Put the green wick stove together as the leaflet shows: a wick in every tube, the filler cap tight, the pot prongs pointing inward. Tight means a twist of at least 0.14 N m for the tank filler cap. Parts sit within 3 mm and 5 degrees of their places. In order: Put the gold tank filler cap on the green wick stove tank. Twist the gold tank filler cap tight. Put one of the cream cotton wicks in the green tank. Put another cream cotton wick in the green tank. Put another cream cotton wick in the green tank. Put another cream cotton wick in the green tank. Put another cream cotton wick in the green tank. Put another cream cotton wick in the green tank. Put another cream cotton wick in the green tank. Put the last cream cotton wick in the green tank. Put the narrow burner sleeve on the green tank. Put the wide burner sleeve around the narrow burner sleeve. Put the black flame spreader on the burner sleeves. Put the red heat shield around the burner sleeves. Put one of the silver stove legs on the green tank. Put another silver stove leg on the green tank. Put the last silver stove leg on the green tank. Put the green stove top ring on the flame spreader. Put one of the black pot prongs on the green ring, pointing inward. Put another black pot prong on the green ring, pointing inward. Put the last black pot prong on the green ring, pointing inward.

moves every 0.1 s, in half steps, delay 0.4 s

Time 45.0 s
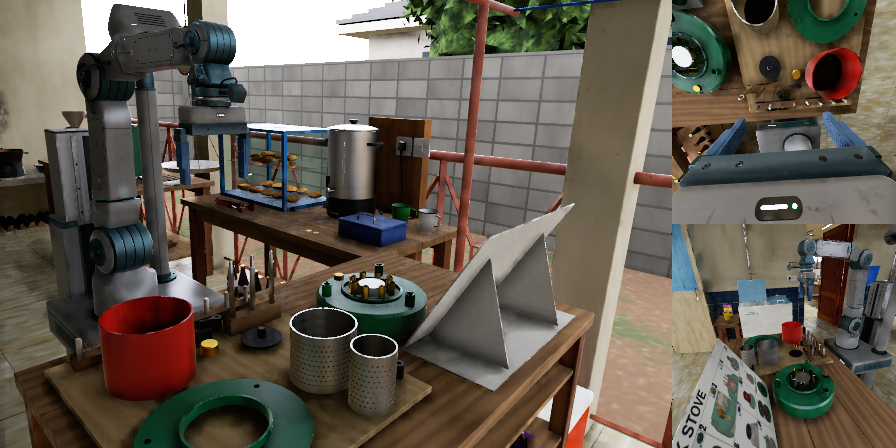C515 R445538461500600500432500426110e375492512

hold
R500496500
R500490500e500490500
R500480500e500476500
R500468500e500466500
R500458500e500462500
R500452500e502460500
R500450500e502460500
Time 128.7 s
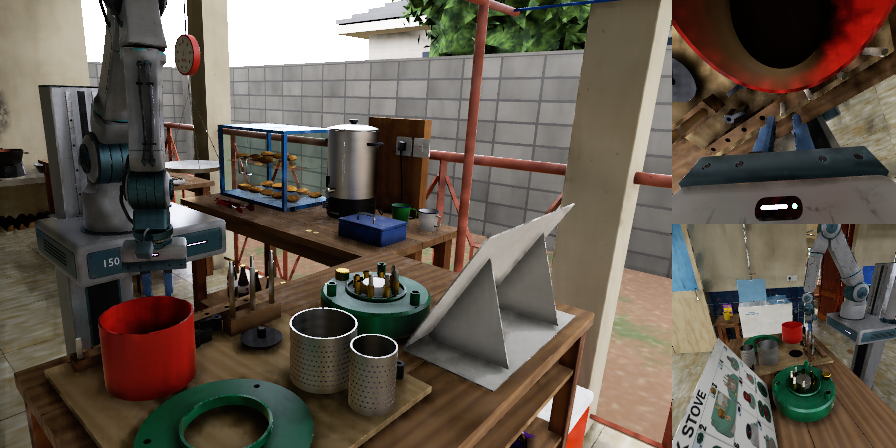C515 R416601459497599510404500470024e410456473

hold
R500500500
R500500500500500500484
hold
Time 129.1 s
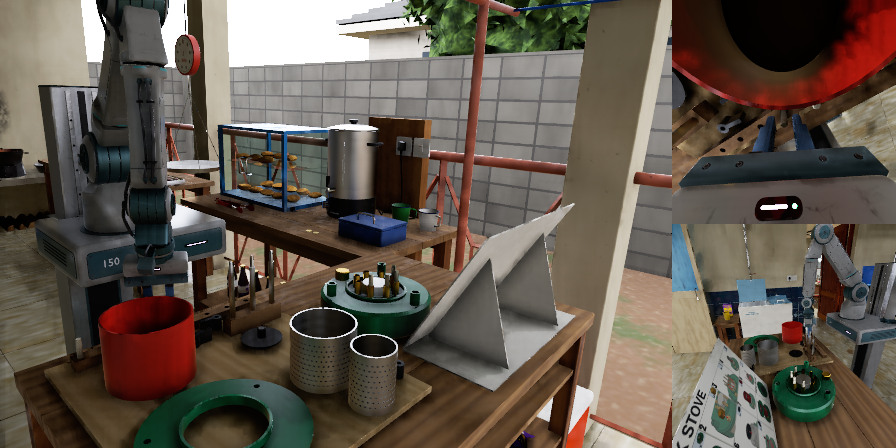C515 R416606459497599510404500470024e413461466

hold
hold
R500496500
R502476500
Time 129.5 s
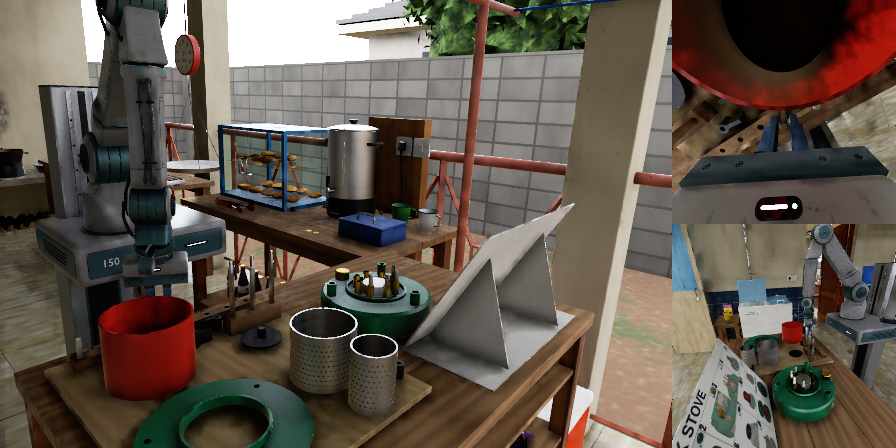C515 R416606459497599510404500470009e412461466

R502456500
R500448500
R500454500e486468551
R500474500e493482531
R500492500e500496510
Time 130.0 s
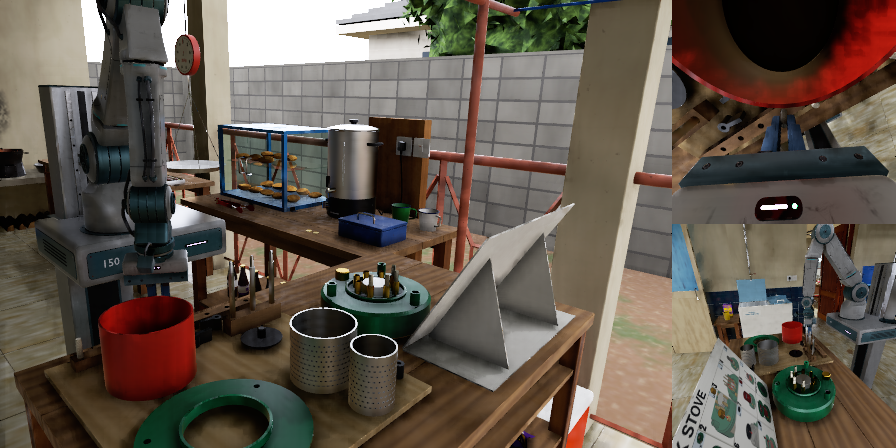C515 R416604459497599510404500470009e412459468

hold
hold
R513480506
R528458510
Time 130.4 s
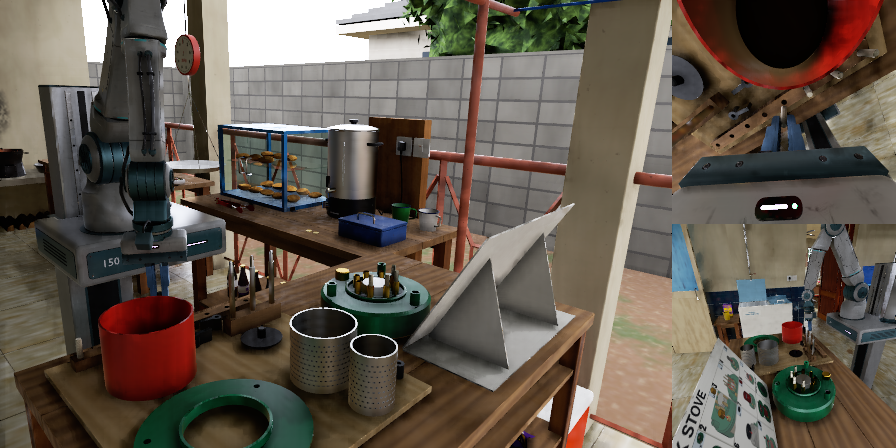C515 R416595459497599510404500470009e409453478

R543436516
R554424520
R560418523
R564418524
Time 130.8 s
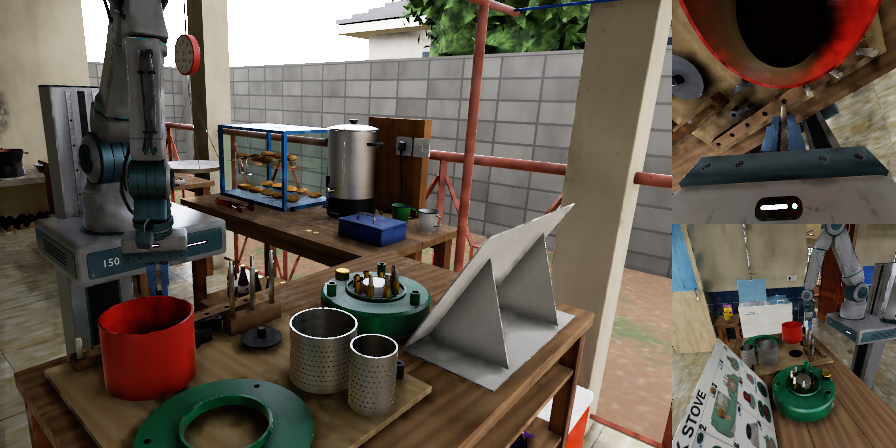C515 R417594459497599510404500470009e409452480

R573426527
R584438532
R592454534
R597470538
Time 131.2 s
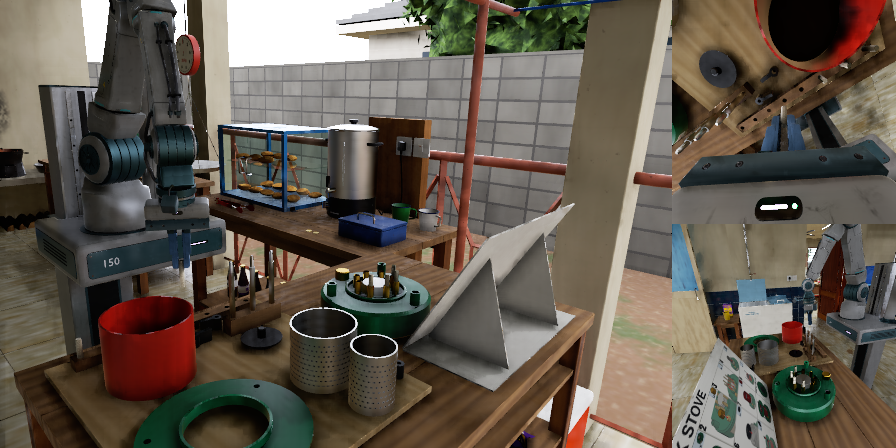C515 R428578463497599510404500470009e402445495

R599486539
R601498539
R601506539
R603510539
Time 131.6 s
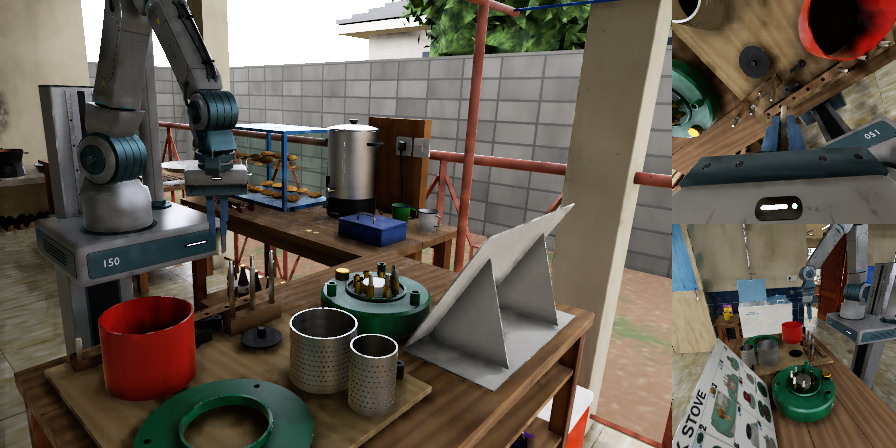C515 R446564470497599510404500470009e399443502

R601510539
R601512539
R601520539
R599528537
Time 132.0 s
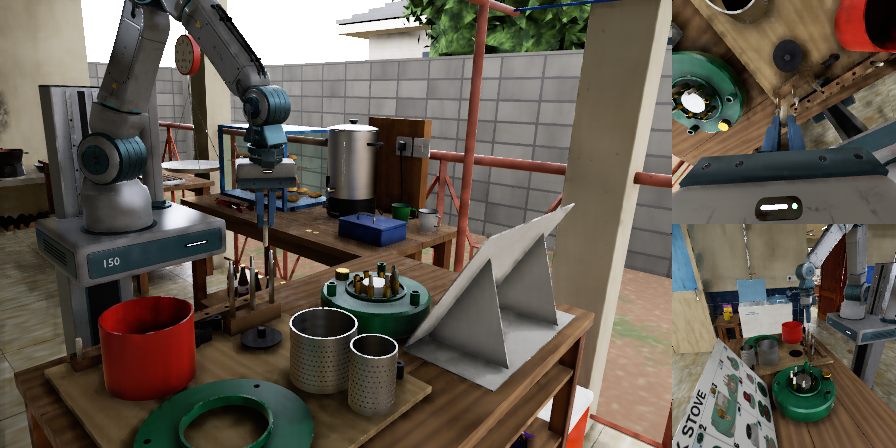C515 R468563478496599510404499471009e411447503

R593540536
R586552531
R573560527
R558560521
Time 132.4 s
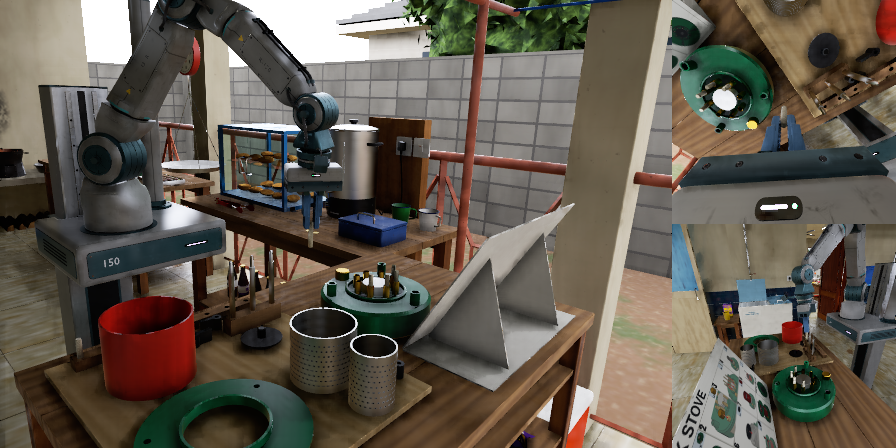C515 R490566486496599510404499470009e426455505

R532544513
R510528502
R500512498
R498504498
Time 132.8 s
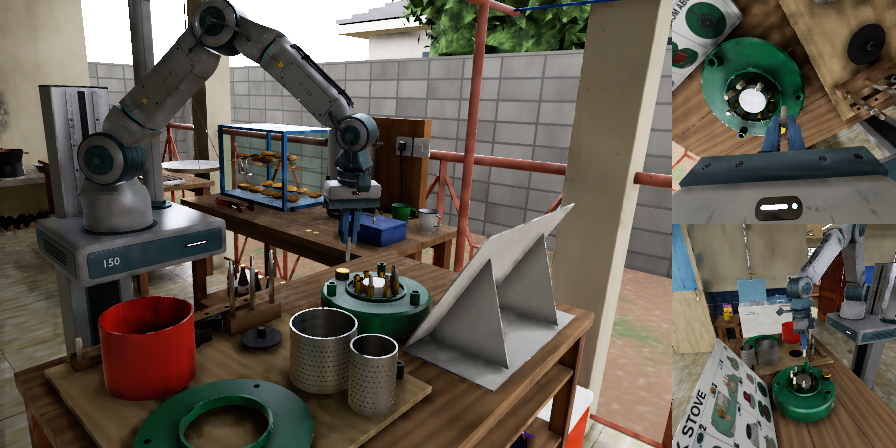C515 R509576493496599510404499470009e442468506

hold
hold
hold
R500512500
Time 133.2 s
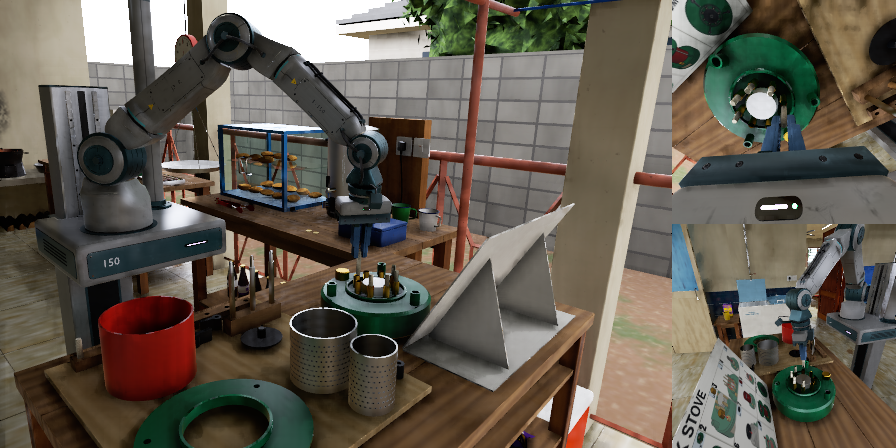C515 R513583495497599510404500470009e447473506

R500524500
R500528500
R500522498
R500512500
R500504500
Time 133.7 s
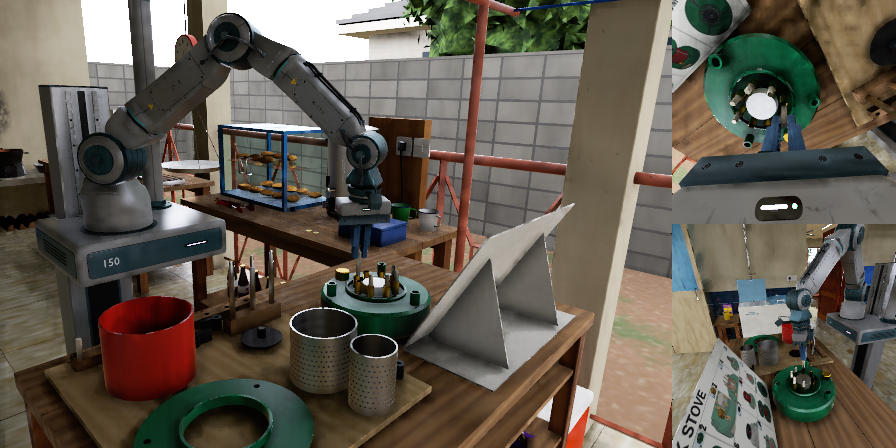C515 R513584495497599510404500470009e447474506

hold
hold
hold
R500514500
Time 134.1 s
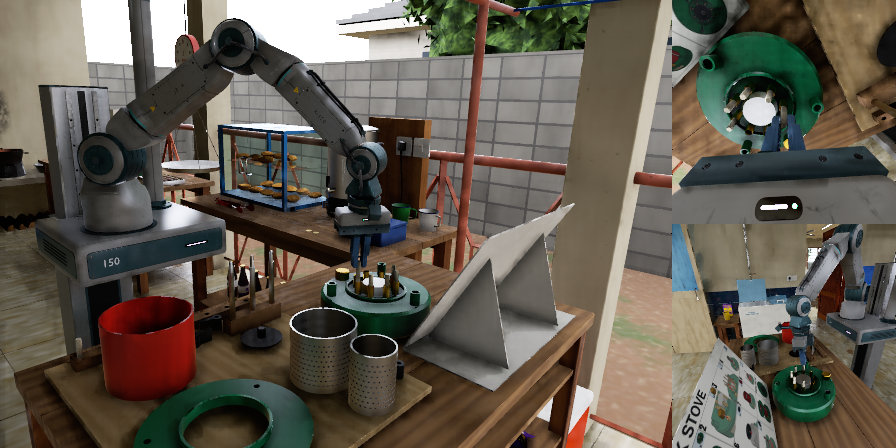C515 R513589495497599510404500470009e449476506

R500526500
R500528500
R498522500
R498512500
R500504500500500500512
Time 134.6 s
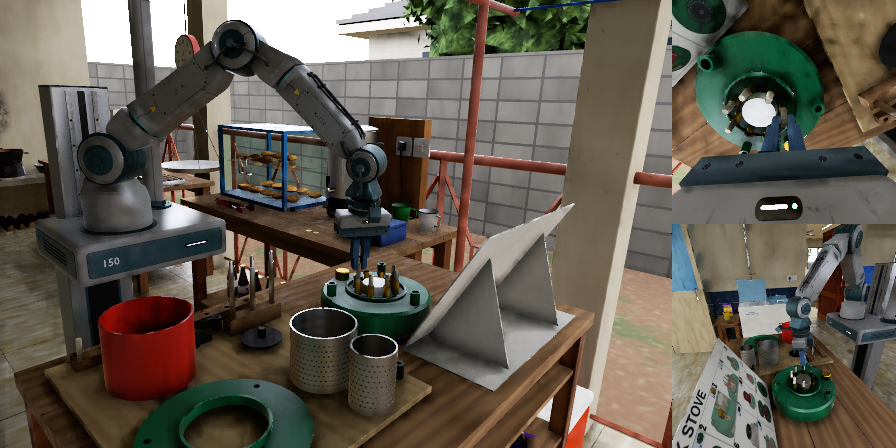C515 R513591495497599510404500470009e449477506

hold
hold
hold
hold
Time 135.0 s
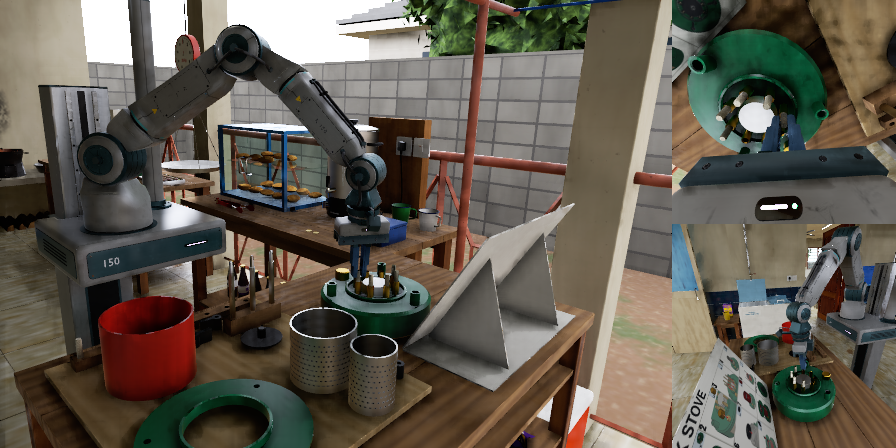C515 R513594495497599510404500470009e451479506

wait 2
R498480500
R493460497
R467446485
R437444471
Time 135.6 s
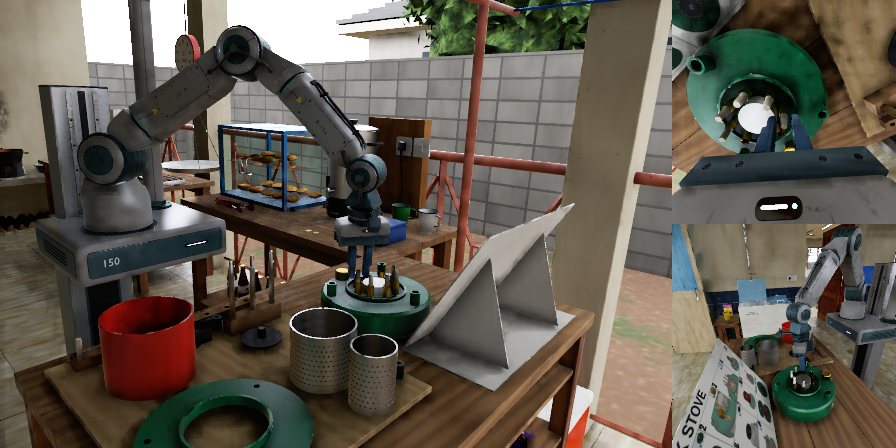C515 R513595495497599510404500470021e451479506

R415450461e438434493
R406462456498500498503
R402470456
R400474457
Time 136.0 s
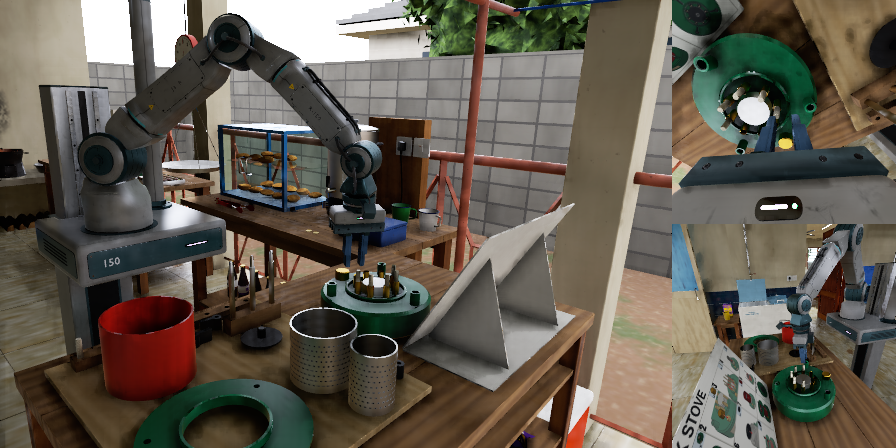C515 R509586493497599510404500470021e447474505

R400478457
R400480457498500502500
R400478457
R401476459498500500500
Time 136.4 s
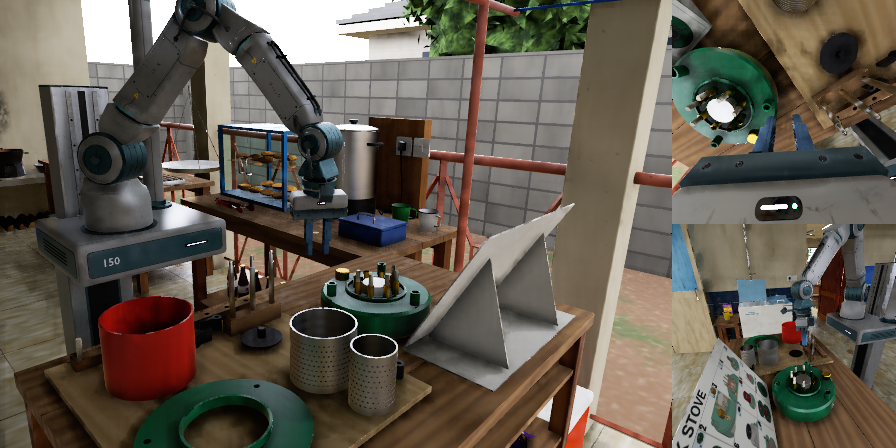C515 R488578484498600509404501470024e433460503

R400476457
R400480457
R400488457
R400500455498500500500
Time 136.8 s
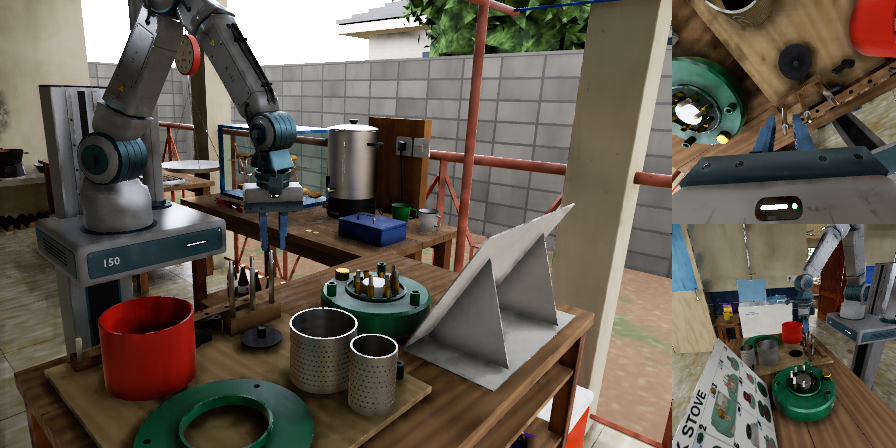C515 R466574475498600508404500471024e418451500

R402516454
R404530458
R411548461498500502500
R415564462
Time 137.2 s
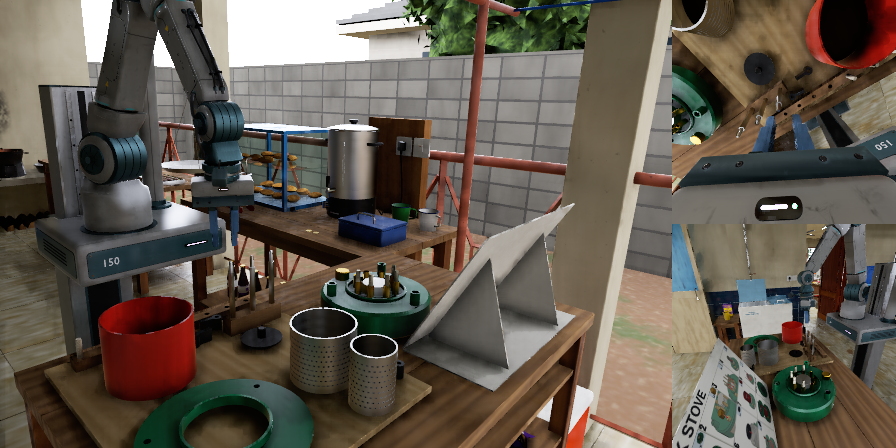C515 R444570466499600508404501471024e404445499

R422574468498500500500
R427576471
R437568475
R452554479498500500500
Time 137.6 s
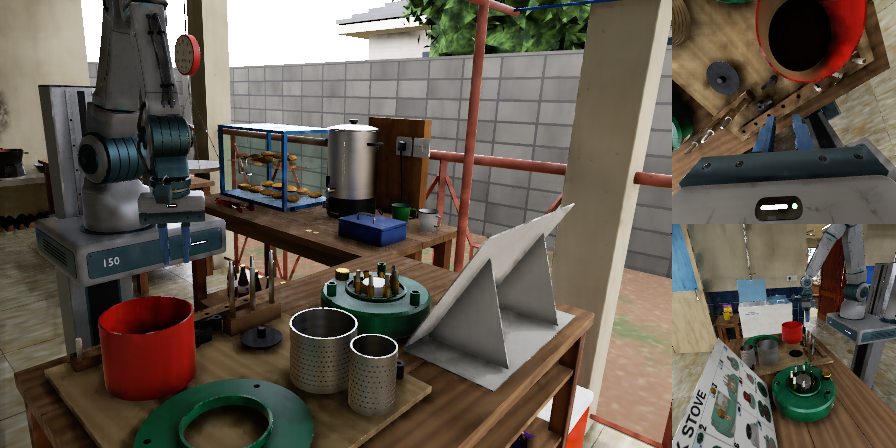C515 R424578457498600506404500470024e399445494

R472536488
R491520495
R500508500
R502502500
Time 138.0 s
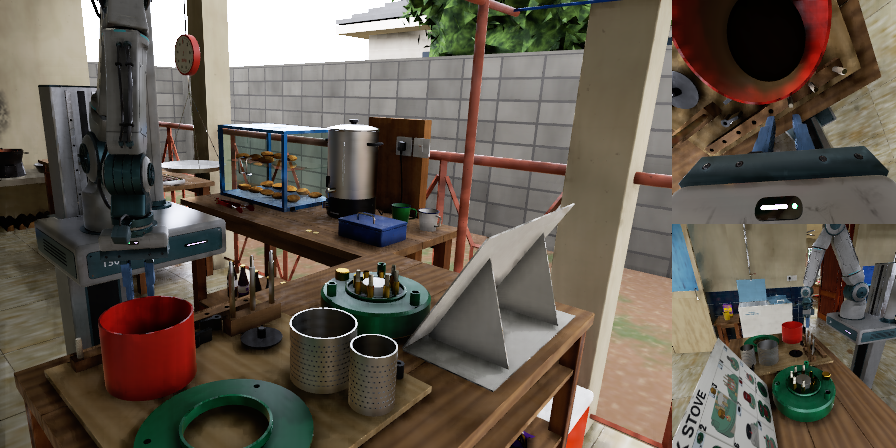C515 R409594451499600506404500470024e403451477

hold
hold
hold
R502520500
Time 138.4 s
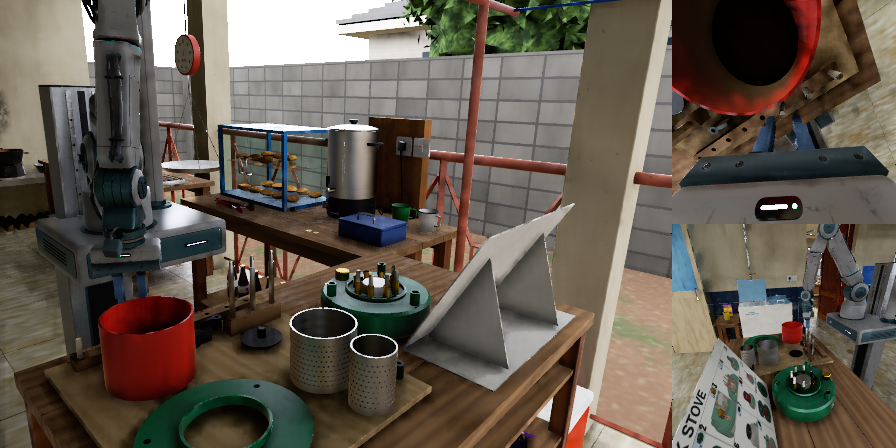C515 R407598450499600505404500470024e403454470

R504540499
R502544498
R500534498
R500518500
R500506500
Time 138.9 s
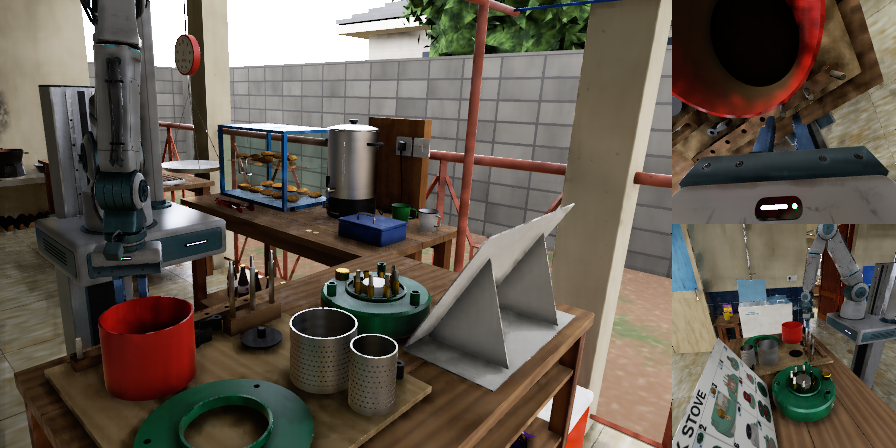C515 R407601450499600505404500470024e404455468

hold
hold
R500500500500500500484
hold
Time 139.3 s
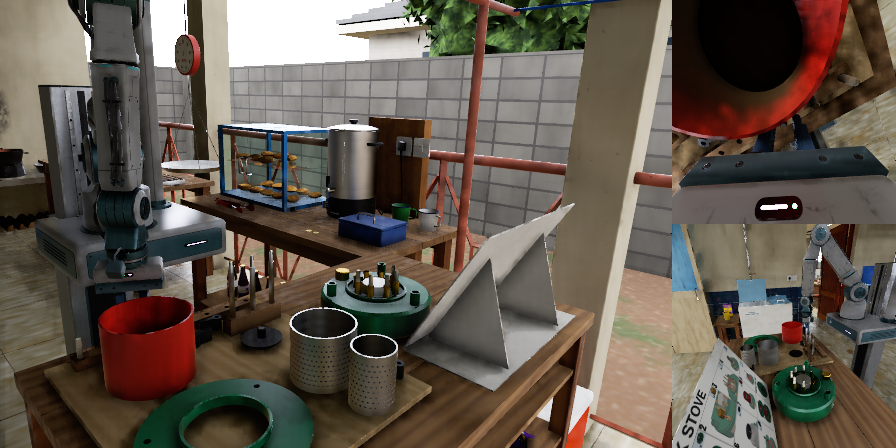C515 R408607450498600505404500470024e405461460

hold
hold
R500496500
R502476500
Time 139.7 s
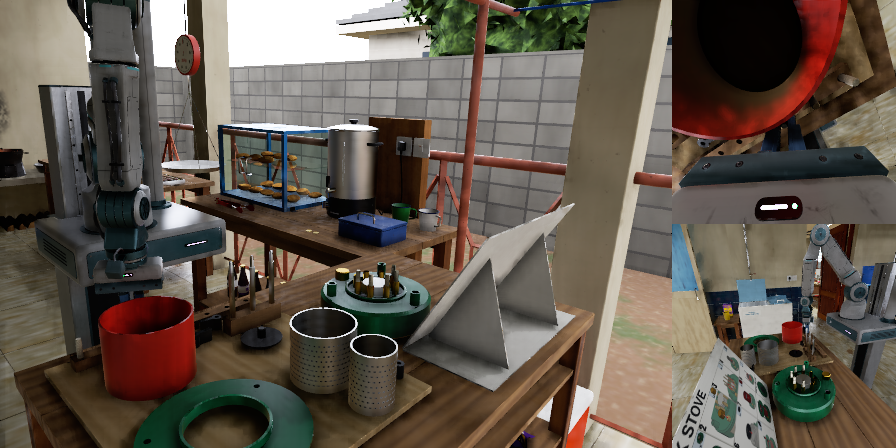C515 R407607450499600505404500470009e405461460

R502456500
R500448502
R500452500
R500472500
R500492500
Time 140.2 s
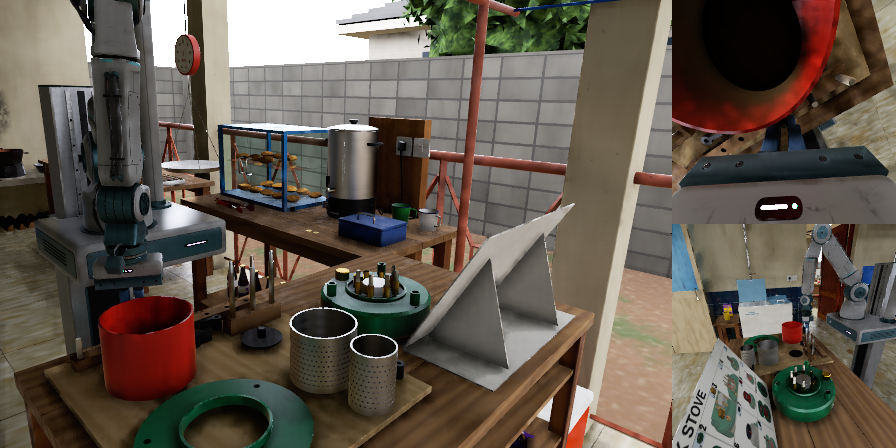C515 R408603450499600505404500470009e405460462

hold
hold
R515482508
R533460517
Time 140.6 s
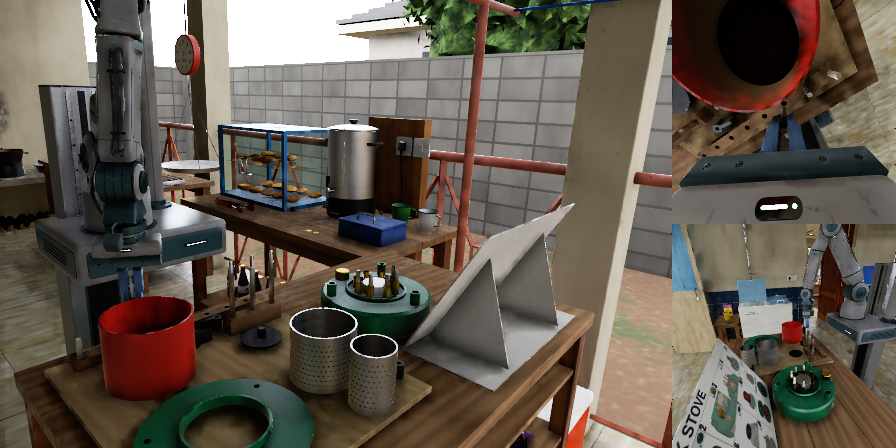C515 R408595450499600505404500470009e403453473

R551440529
R562428533
R568424534
R571424538
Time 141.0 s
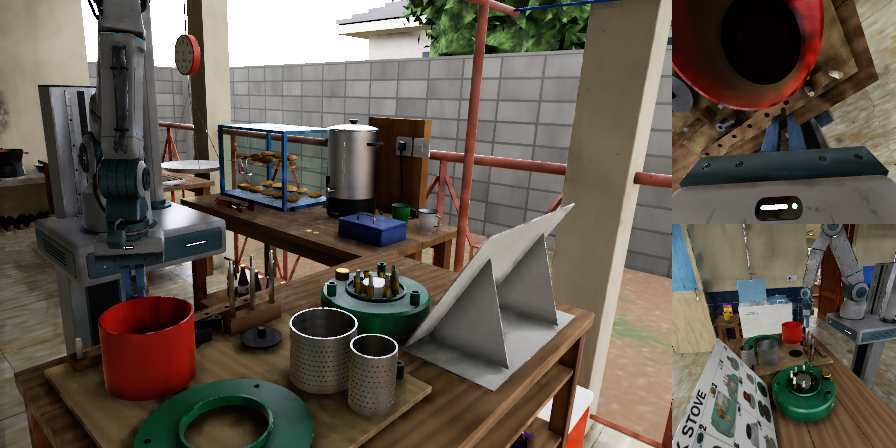C515 R410593451499600505404500470009e403452475

R575428541
R581436542
R588450545
R594462548
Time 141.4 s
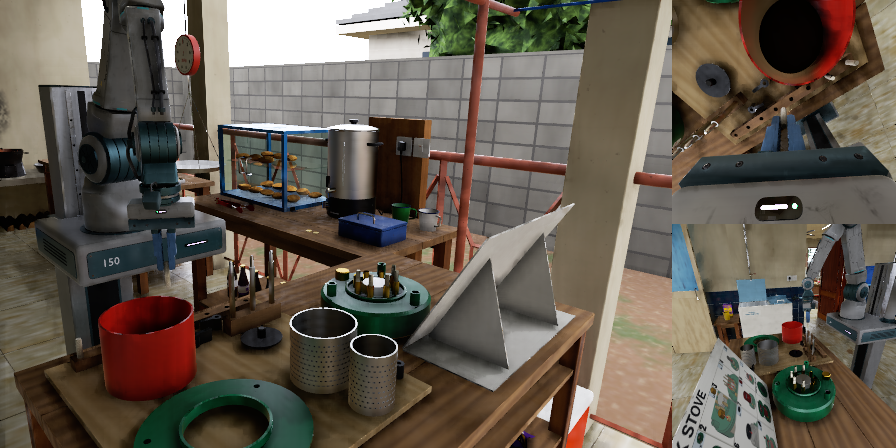C515 R424577458498600505404500470009e400445493

R597476550
R599490551
R599500553
R599504553
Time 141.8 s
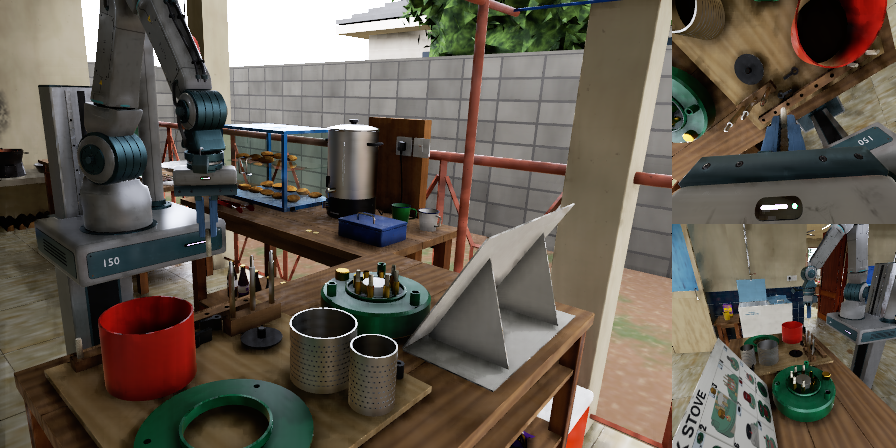C515 R442564467498600505404500470009e395442502

R599506551
R599510551
R599510551e566532522
R599508553
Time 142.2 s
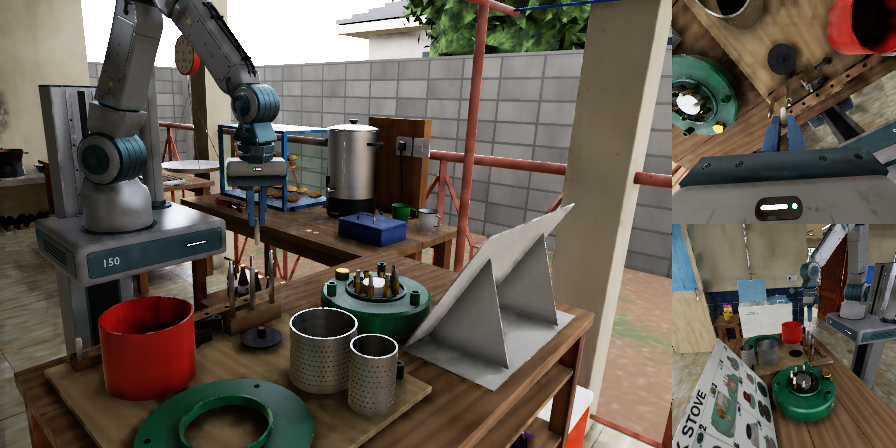C515 R464562478498600505404500471009e404445504

R597508554
R597510552
R597514552
R597522552
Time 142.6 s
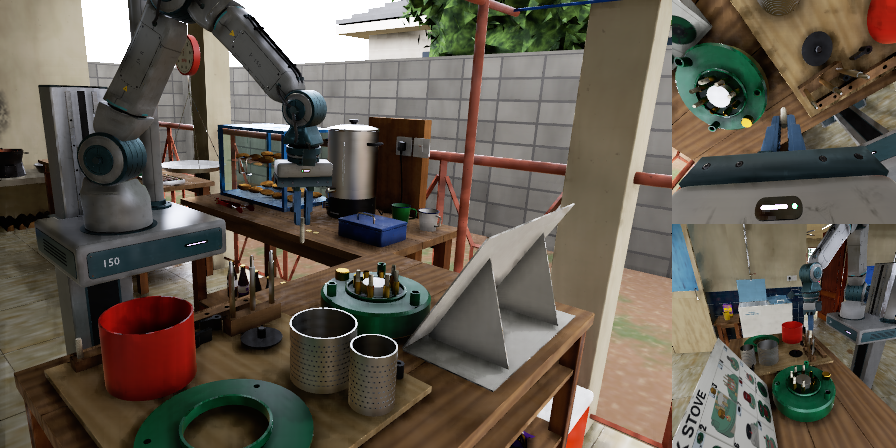C515 R485564489498600505404500470009e419451507

R592536548
R584550544
R573558537
R557560530
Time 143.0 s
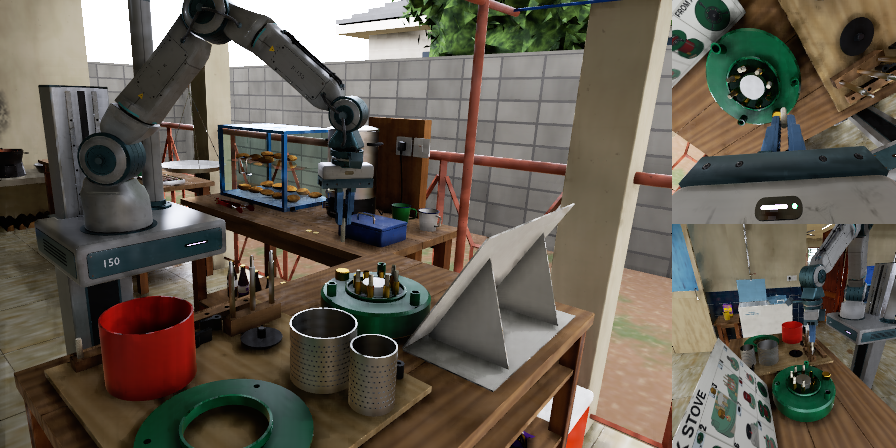C515 R507567501498600505404500470009e433460512

R533546515
R511530504
R500512498
hold
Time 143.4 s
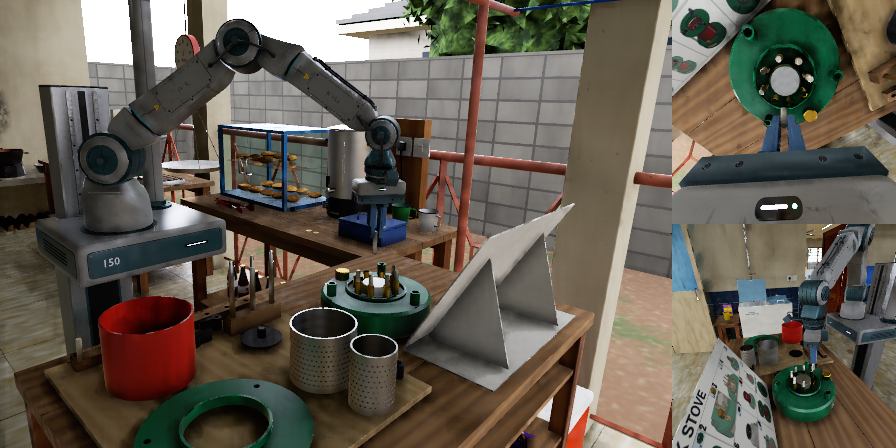C515 R524578510498600505404499470009e448475515

hold
hold
hold
R500514500
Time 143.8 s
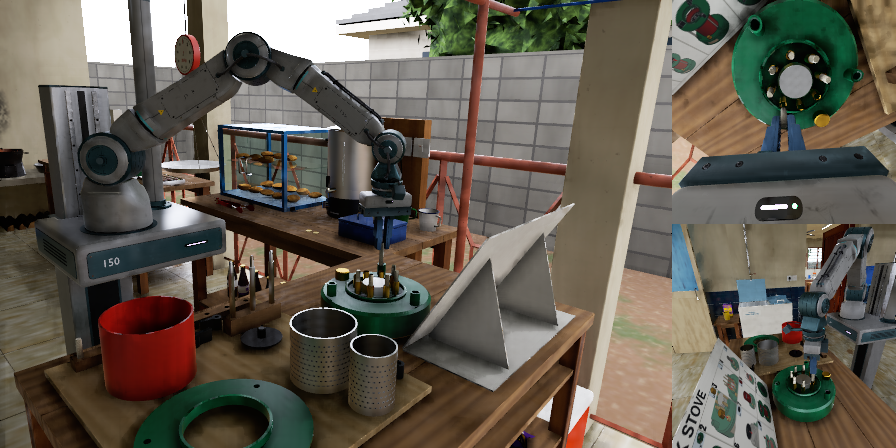C515 R527583511498600505404500470009e452481516

R502526500
R502528498
R500522498
R498512500
R500504500
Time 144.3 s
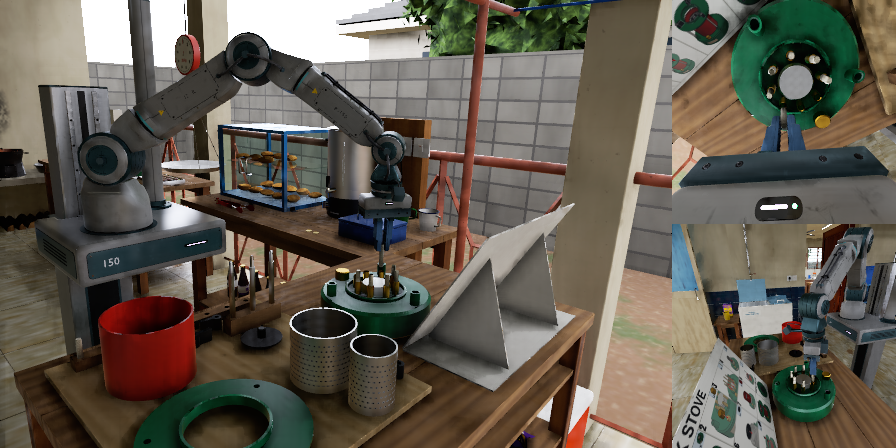C515 R527585511498600505404500470009e453481516

hold
hold
hold
R500512500
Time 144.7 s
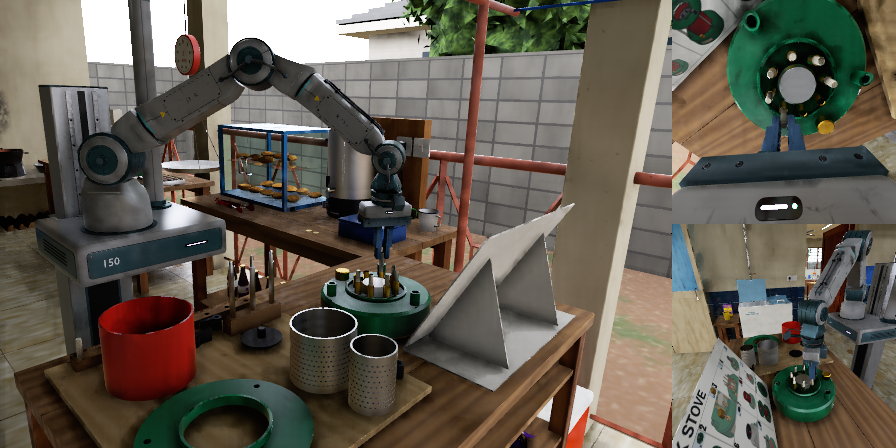C515 R527589511498600505404500470009e454484516

R500524500
R500528500
R500522500
R500512500
R500502500500500500512
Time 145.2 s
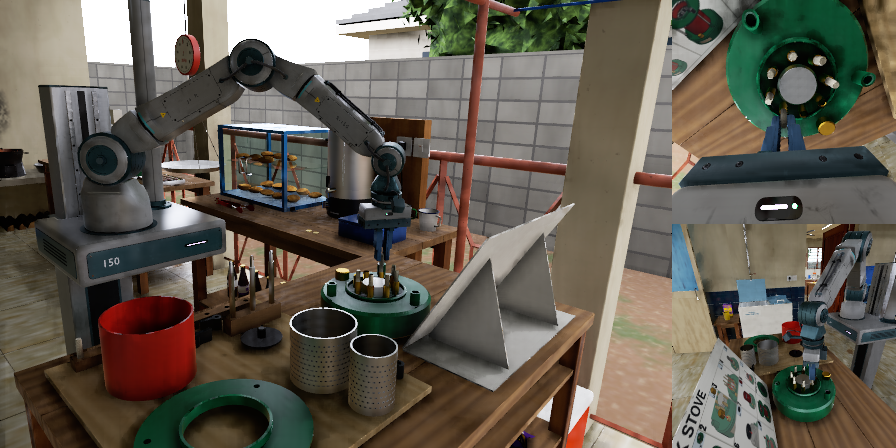C515 R527591511498600505404500470009e455484516

hold
hold
hold
R500480500
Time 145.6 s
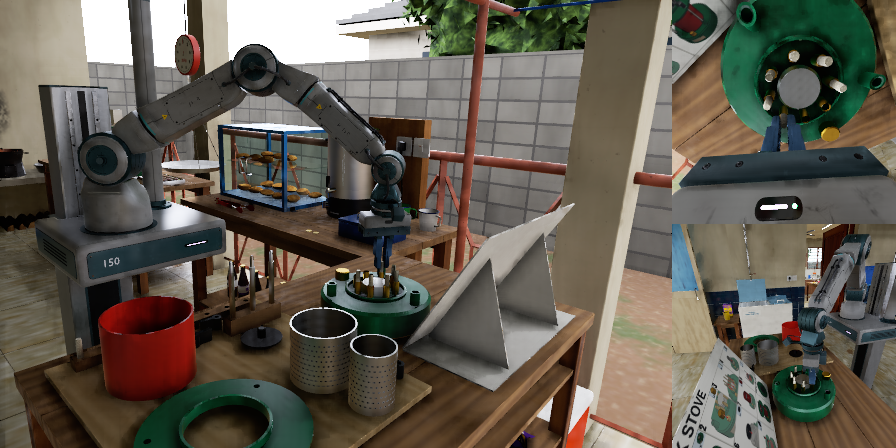C515 R527595511498600505404500470014e456487516

R498458498
R491430495
R478414489500498500500
R458414478498496500500
R438428465498494500503
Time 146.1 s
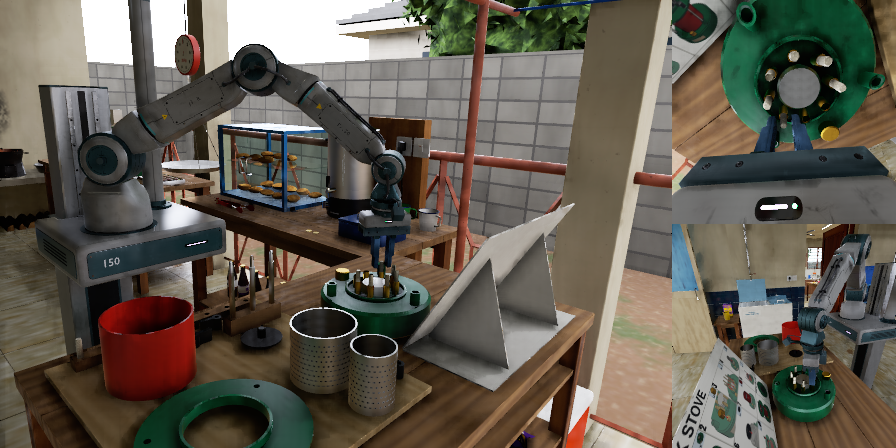C515 R527594511498600505404500470021e456486516

R420454454500494500500
R411478447500496500500
R407494446498496500500
R405502448498494500500
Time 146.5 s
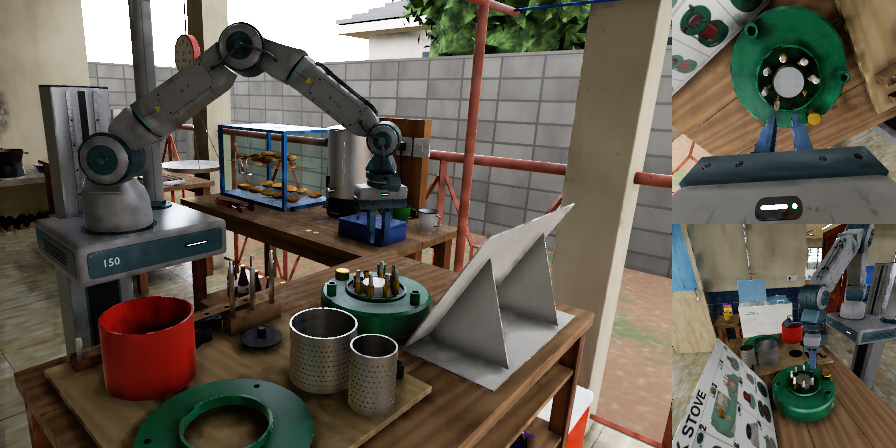C515 R523577508499600505405500469021e448474515

R405504448
R405504446500496502500
R405502446500494502500
R405502448498494500500
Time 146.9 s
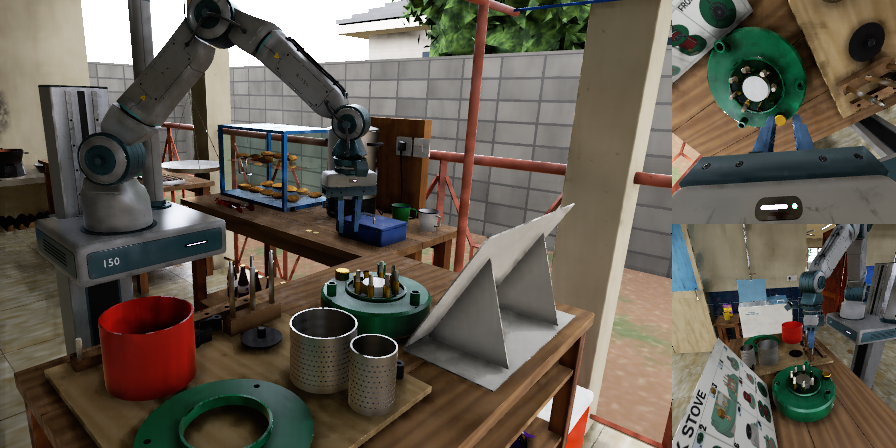C515 R504570498499600504406501465024e434461511

R405502448498496500500
R405502448498496500500
R407502448498496500500
R409502447500496500500
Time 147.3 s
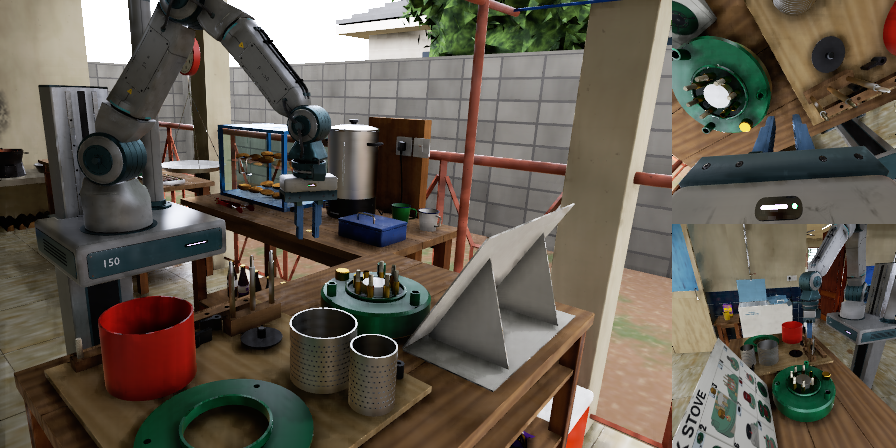C515 R483571486499600504408501462024e423453505

R407504448500496500500
R405504446498494502500
R405502446498494502500
R405502446498496500500
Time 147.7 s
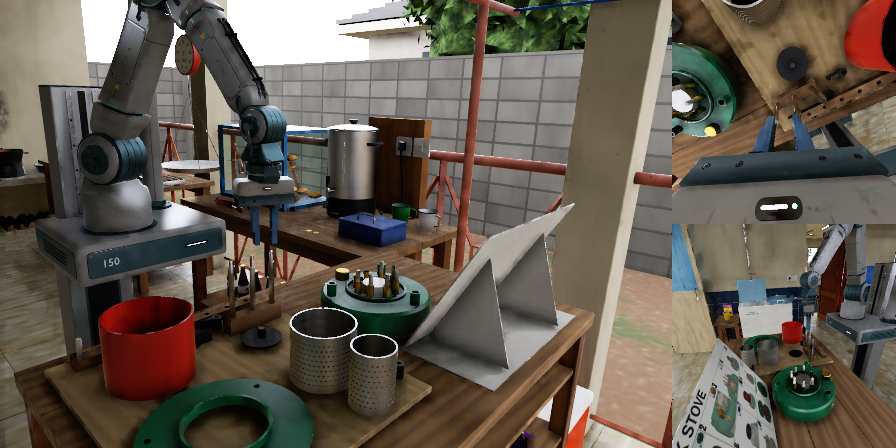C515 R462572475500600502409501459024e411448502

R405502448498496500500
R405502448500496500500
R407504448500496500500
R409508445498496500500
